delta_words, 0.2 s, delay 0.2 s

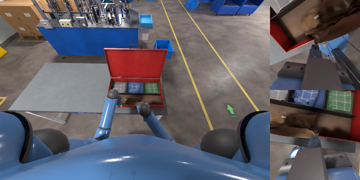R 63 761 315, -2 84 54, 95 -16 28, 2. L -148 759 316, 0 100 8, 78 5 -62, 2. Base. Head 0 58. Camera 1671, 0 85 53, 100 0 0

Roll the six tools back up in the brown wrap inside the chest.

R left 4 up 7 away 13 tipnear 9 ccw 6 tipright 4 close 1 L left 4 up 9 away 17 tipnear 1 cw 8 close 2 B500500500
